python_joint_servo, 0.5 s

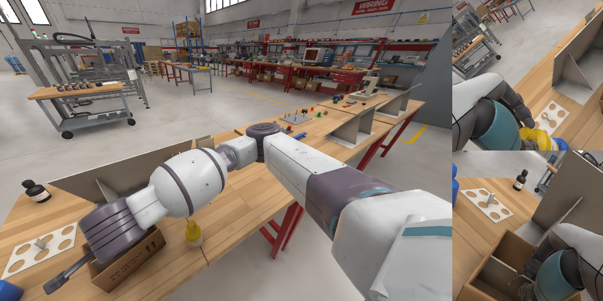R joints 105 28 -93 129 36 -89 88, 565 84 925, 5 1 -100, 97 23 5, 1, tips 21 47 153, 29 68 154, 5 69 154. L joints 61 74 -6 125 82 -87 19, 580 382 1157, 0 0 -100, -94 34 0, 20, tips 21 -36 153, 30 -75 154, 5 -78 154. Torso joints 441. Base. Head -34 34. Camera 207 -50 1414, 68 -46 -57, -56 -83 0
right.servo_j([1.825, 0.490, -1.618, 2.258, 0.630, -1.558, 1.541])
right.gripper.move(0.001)
right.move_thumb(0.021, 0.047, 0.153)
right.move_index(0.029, 0.068, 0.154)
right.move_middle(0.005, 0.069, 0.154)
left.servo_j([1.056, 1.284, -0.100, 2.187, 1.430, -1.513, 0.338])
left.gripper.move(0.020)
left.move_thumb(0.021, -0.036, 0.153)
left.move_index(0.030, -0.075, 0.154)
left.move_middle(0.005, -0.078, 0.154)
torso.move(0.441)
base.move(0.000, 0.000, 0.000)
head.move(-0.599, 0.602)

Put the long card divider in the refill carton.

right.servo_j([1.825, 0.490, -1.619, 2.258, 0.629, -1.557, 1.541])
right.gripper.move(0.006)
right.move_thumb(0.021, 0.045, 0.153)
right.move_index(0.029, 0.071, 0.154)
right.move_middle(0.005, 0.072, 0.154)
left.servo_j([1.058, 1.283, -0.101, 2.187, 1.430, -1.514, 0.338])
left.gripper.move(0.005)
left.move_thumb(0.022, -0.052, 0.149)
left.move_index(0.029, -0.068, 0.152)
left.move_middle(0.007, -0.069, 0.151)
